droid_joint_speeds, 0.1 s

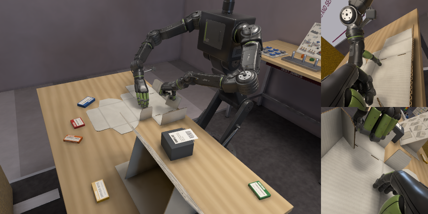R joints 64 30 -89 70 103 -44 -54, 518 -73 16, 2 2 -100, 18 98 2, 82, tips 16 -5 124, 21 92 126, 4 92 125, -12 95 122, -28 96 106. L joints 59 42 -92 111 33 -31 35, 425 22 65, 13 -19 -97, -56 80 -24, 7, tips 16 -15 107, 19 -32 83, 6 -44 74, -10 -40 67, -21 -39 60. Torso joints 472. Base. Camera 1045 998 729, -44 -72 -53, -87 50 3

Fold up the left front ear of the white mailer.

[0.02, 0.01, 0.00, 0.03, -0.01, -0.01, 0.03, 0.30, 0.000, 0.000, 0.000, 0.000, 0.000, 0.000, 0.000, 0.000, 0.000, 0.000, 0.000, 0.000, 0.000, 0.000, 0.000, -0.29, -0.13, 0.04, 0.23, -0.56, -0.30, 0.37, 0.92, 0.000, 0.000, 0.000, 0.000, 0.000, 0.000, 0.000, 0.000, 0.000, 0.000, 0.000, 0.000, 0.000, 0.000, 0.000, -0.011, 0.000, 0.000, 0.00]
